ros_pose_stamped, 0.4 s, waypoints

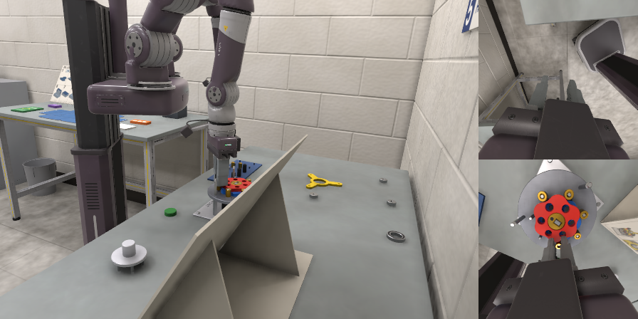R 251 -336 94, 1 0 -100, 27 -96 0, 13. L 288 324 145, -1 0 -100, -70 -72 1, 40. Base. Camera 202 -1127 409, 11 94 -31, 99 -10 4
right_pose: {position: {x: 0.2515, y: -0.3362, z: 0.0939}, orientation: {x: 0.991, y: 0.137, z: 0.003, w: 0.001}}
right_gripper: {position: 0.0126}
left_pose: {position: {x: 0.2880, y: 0.3243, z: 0.1453}, orientation: {x: 0.926, y: -0.377, z: -0.004, w: 0.002}}
left_gripper: {position: 0.0396}
base: {forward: 0.0000, left: 0.0000, turn_left: 0.000}

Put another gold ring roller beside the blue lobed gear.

right_pose: {position: {x: 0.2515, y: -0.3364, z: 0.0937}, orientation: {x: 0.991, y: 0.137, z: 0.003, w: 0.001}}
right_gripper: {position: 0.0276}
left_pose: {position: {x: 0.2877, y: 0.3247, z: 0.1452}, orientation: {x: 0.926, y: -0.377, z: -0.004, w: 0.002}}
base: {forward: -0.0008, left: 0.0006, turn_left: 0.001}
